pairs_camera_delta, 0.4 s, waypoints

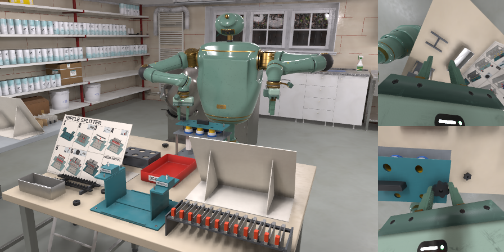R -32 -46 1828, 0 96 27, -98 -5 17, 36. L 411 -71 1602, -1 96 28, -11 27 -96, 40. Base. Camera 663, 1 -96 -27

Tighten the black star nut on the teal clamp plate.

R: position x=+0 y=-1 z=-1 rotation rx=-0.2 ry=+12.0 rz=+3.0 grip=-3 | L: position x=+0 y=+0 z=+1 | base forward=+0 left=+0 turn_left=+0.0
